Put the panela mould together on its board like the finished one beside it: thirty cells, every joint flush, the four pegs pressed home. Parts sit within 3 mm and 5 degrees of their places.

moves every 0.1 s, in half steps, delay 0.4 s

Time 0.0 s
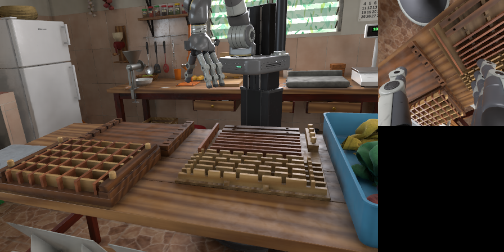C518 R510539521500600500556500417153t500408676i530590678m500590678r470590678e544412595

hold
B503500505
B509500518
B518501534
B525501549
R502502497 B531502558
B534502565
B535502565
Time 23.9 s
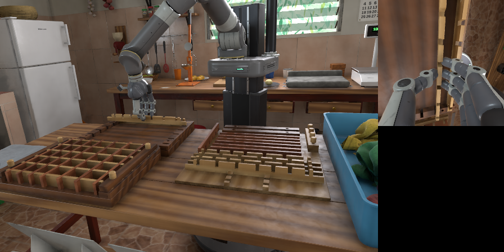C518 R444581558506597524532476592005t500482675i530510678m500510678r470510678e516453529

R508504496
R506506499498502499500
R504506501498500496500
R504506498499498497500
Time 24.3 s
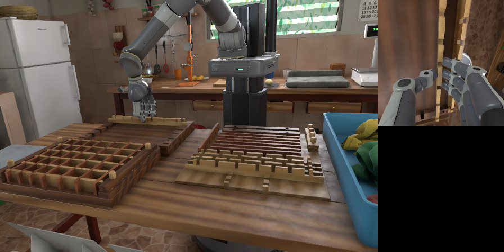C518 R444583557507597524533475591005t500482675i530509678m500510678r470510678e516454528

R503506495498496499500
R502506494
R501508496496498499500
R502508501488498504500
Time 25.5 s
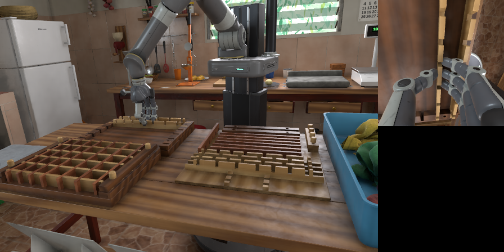C518 R445587558504599509532490594004t500482675i530509678m500510678r470510678e511449534

Rt500499500i500501500m500501500r500501500
Rt500498500i500502500m500502500r500502500
Rt500497500i500503500m500503500r500503500
Ri500503500m500503500r500503500
Rt500498500
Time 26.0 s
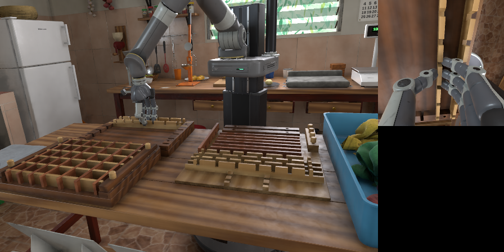C518 R445587558504600509532490594005t500482675i530510678m500510678r470510678e510448535

Rt500499500i500505500m500505500r500504500
R500496500t500501500r500504500
R500480500t500502500
R501460498
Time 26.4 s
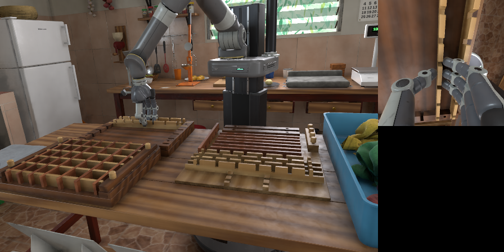C518 R445588558504600509532490594011t500479675i530513678m500513678r470513678e510449535

R510446490i500501500
R521442473498500499500
R544462443
R565484416499500502500
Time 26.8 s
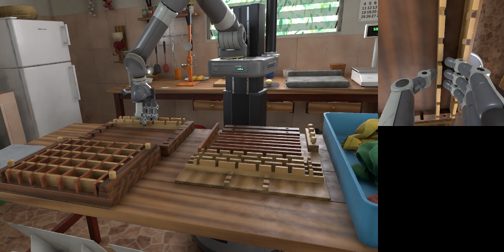C518 R445586558504600509532490594016t500479675i530517678m500517678r470517678e511448535

R575494401499500502500
R579496399
R578496401498500499500
R578498401497500501500
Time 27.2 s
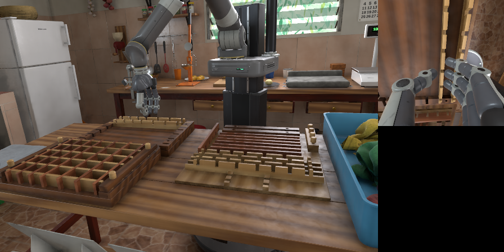C518 R450575552504600508532491594015t500480675i530518678m500518678r470518679e521440536

R578498401497500501500
R578498401
R577498402497500501500
R577500402
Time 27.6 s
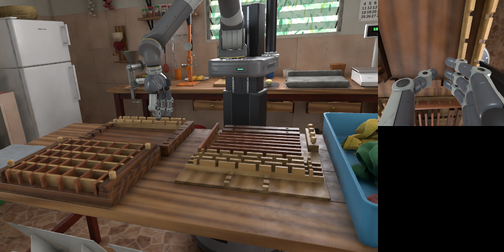C518 R467574530503600507532493594015t500480675i530518678m500518678r470518679e539439531

R577500402496500499500
R575500401
R577500402497500501500
R578502401
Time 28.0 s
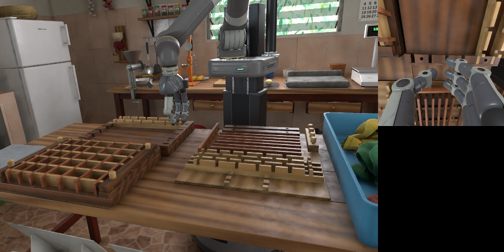C518 R485573508502600506532494594015t500480675i530518678m500518678r470518679e555440528

R578502401497498501500
R575502401
R575504401496500499500
R577504402
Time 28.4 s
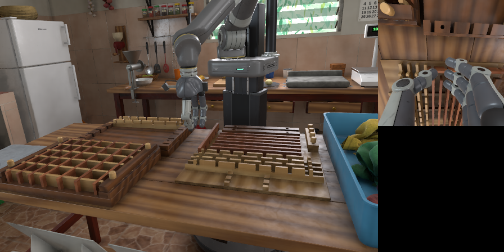C518 R502573486501600504533496594015t500480675i530518678m500518678r470518679e568445526

R577504402496500502500
R577506402
R569518409496500499500
R558532423496500499500
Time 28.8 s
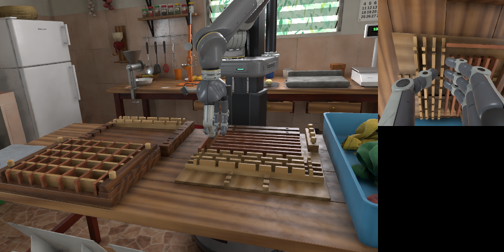C518 R519574464501600503532497595015t500480675i530518678m500518678r470518679e577453523

R533542455
R513544485
R499528497
R496510499
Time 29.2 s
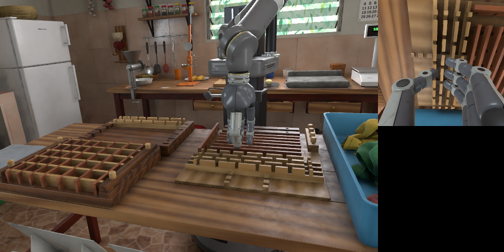C518 R536576443500600501532499595015t500480675i530518678m500518678r470518679e582465519

R497500501
hold
hold
hold
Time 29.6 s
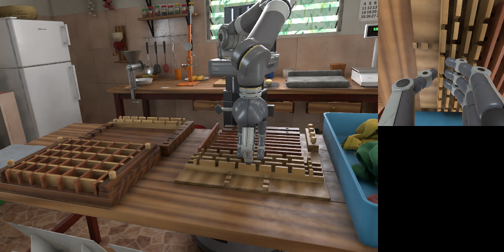C518 R541584437500600501532499595015t500480675i530518678m500518678r470518679e582473516

R500518500
R498536499
R498534496
R499520494
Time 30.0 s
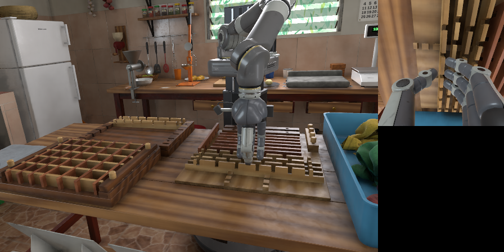C518 R541584437500600500532500595015t500480675i530518678m500518678r470518679e582473516

hold
R500506500
hold
Rr500502500
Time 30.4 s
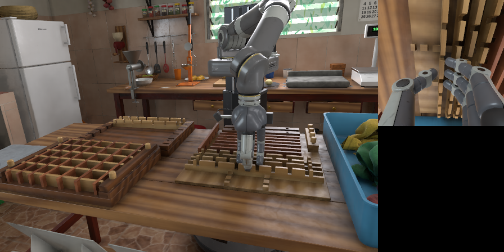C518 R540590436500600500532500595015t500480675i530518678m500518678r470518678e581476515

Rt500503501i500497501m500497501r500496500
Rt500504500i500496500m500496500r500495500
Rt500504500i500495500m500495500
Rt500505500i500495500m500495500r500495500
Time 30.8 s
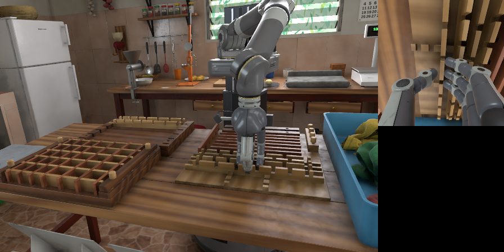C518 R540590436500600500532500595014t500480675i530517678m500517678r470517678e580477514

Rt500504498i500498499m500498499r500498499
Rt500513494i500494497m500494497r500493497
Rt500521490i500490495m500490495r500489495
Rt500522489i500488495m500488495r500488495
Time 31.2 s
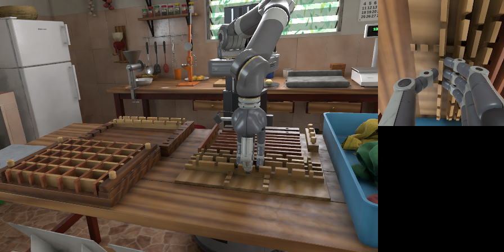C518 R540591436500600500532500595009t500482676i530514678m500514678r470514678e580477514

Rr500487494
Rr500487495
R500496500i500488495m500488495
R500480500
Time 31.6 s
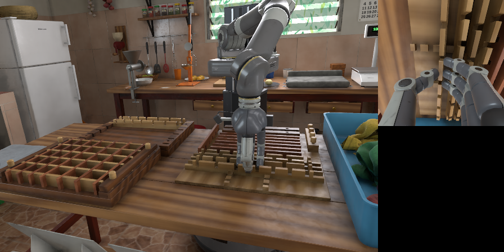C518 R540591436500600500532500595006t500484675i530513678m500513678r470513678e581477514

R498462499
R498446499
R499436502500498500500
R492424512500490500500
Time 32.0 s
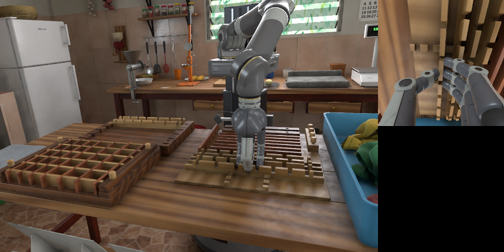C518 R540591436500600500532500595005t500485675i530513678m500513678r470513678e581477514

R477420526503480499500
R451446554504458501500
R427478578504438501500
R417494589506428499500
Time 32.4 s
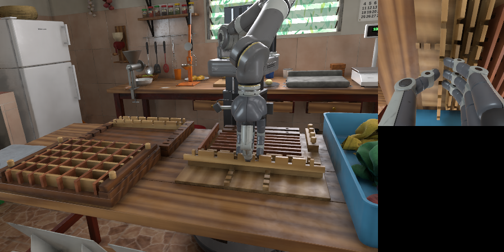C518 R540580436500600500532500595004t500486674i530513678m500513678r470513678e581471517

R419494590507426500500
R422494589506426502500
R422496589505426503500
R420496588505428503500
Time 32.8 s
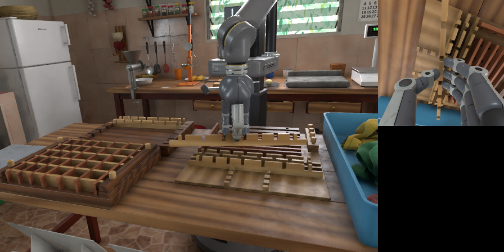C518 R530569447499600501502499600004t500486674i530513678m500513678r470513678e577456522

R420496588505428503500
R422496589504426505500t500519492m500487495r500486494
R422498589504428505500
R421498591503428507500
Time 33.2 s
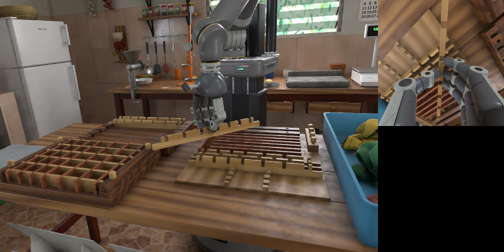C518 R512568467497600504447495585004t500486674i530513678m500513678r470513678e565443528

R419500590501428506500
R422500589501428506500
R424500586501430506500
R432500577499438504500
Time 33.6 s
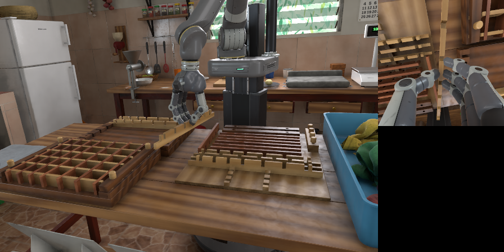C518 R495567486492600503410491544005t500486675i530513678m500513678r470513678e552432536

R438500569501444503500
R443500565501448503500
R444502564498450503500e447490546
R445502562498452503500e453494540
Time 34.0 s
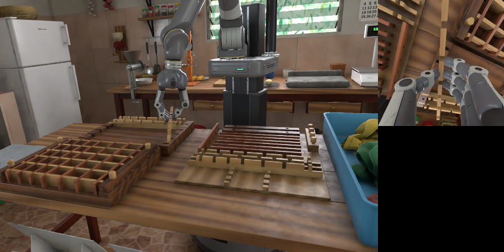C518 R477568505487599497401487490004t500486675i530513678m500513678r470513678e536424548

R446502560499452502500e453498540
R448502559499454502500e453502543
R449502557496454502500e450502548
R449502557496454502500e444504556
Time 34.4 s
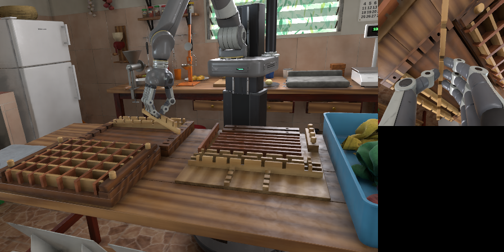C518 R464568520487599491414484451004t500486675i530513678m500513678r470513678e522420559

R449512557497454501500
R449524557497454501500
R457530548497462501500
R476538527499478502500
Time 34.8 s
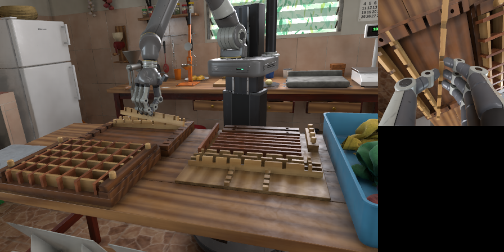C518 R452569533490598485437482424004t500486675i530513678m500513678r470513678e511420569

R494536508
R500520500
hold
hold
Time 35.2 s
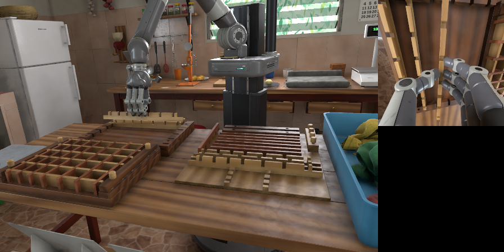C518 R442573544495598481465480408004t500486675i530513678m500513678r470513678e497425581

hold
R499508497500498500500
R499518497501498498500
R501518498
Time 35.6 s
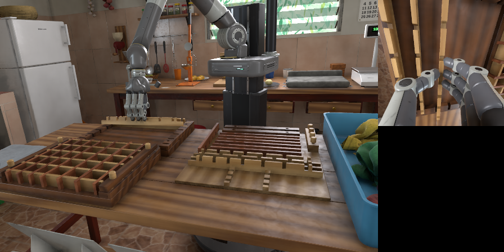C518 R441578546495598480468480407004t500486675i530513678m500513678r470513678e493428581

R500510500
R501504503
R498502506498502499500
R495502507500504500500
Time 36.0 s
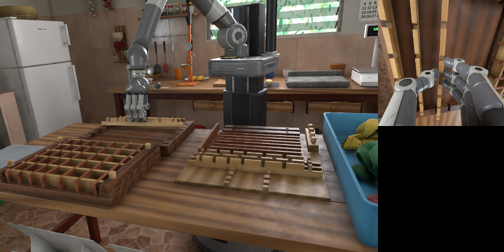C518 R441580545496598481469480407004t500486675i530513678m500513678r470513678e492429581

R494504505500504500500
R497506501502502501500
R498506499501500503500t500518492i500487494m500486494r500485493
R499504502501498503500
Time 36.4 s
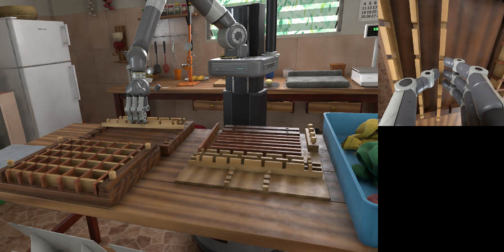C518 R440582546496598481468480407004t500486675i530513678m500513678r470513678e490430581

R501504506502496501500
R500506507503496499500
R501506506506498499500
R502506497512500496500
